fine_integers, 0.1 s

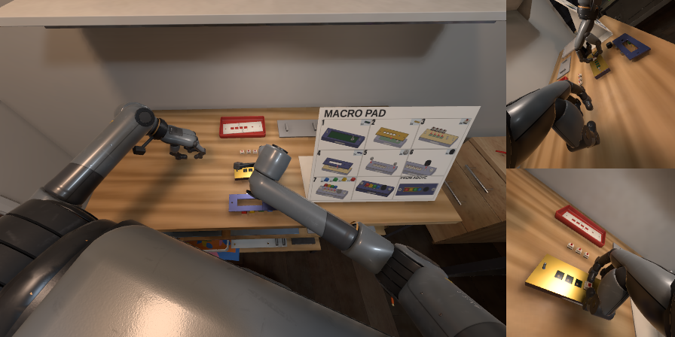R 489 139 22, 0 4 -100, 96 29 1, 2, tips 17 32 108, 25 57 109, 6 44 68, -13 42 61. L 420 383 50, 0 0 -100, -59 81 0, 10, tips 17 -28 107, 26 -65 109, 6 -43 74, -13 -40 66. Head 22 56. Camera 116 27 596, 52 21 -83, 37 -93 0
48902,13934,2150,-18630,-25035,-495,237,1705,3155,10761,2484,5700,10910,560,4385,6805,-1336,4158,6051,42017,38290,4961,9771,-29856,29,1010,1728,-2768,10745,2561,-6516,10917,560,-4340,7432,-1312,-4035,6635,3824,9779

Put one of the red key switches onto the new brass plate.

48930,13941,2061,-18633,-25035,-500,41,1789,3512,10628,2486,5407,10769,560,4386,6794,-1321,4113,6073,42016,38288,4962,9772,-29856,28,1034,1731,-2743,10748,2566,-6573,10832,560,-4345,7398,-1318,-4046,6601,3820,9779
